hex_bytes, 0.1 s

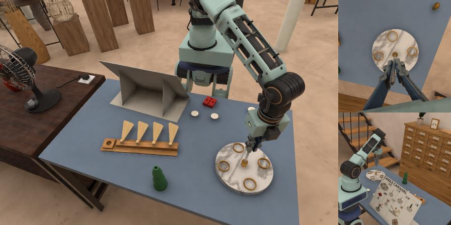R 236 606 380, -2 100 8, 99 1 15, 7. Base. Camera 771, -6 73 68, 100 9 0

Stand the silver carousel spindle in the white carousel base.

8017F480D7D6801A1EFFF800800800
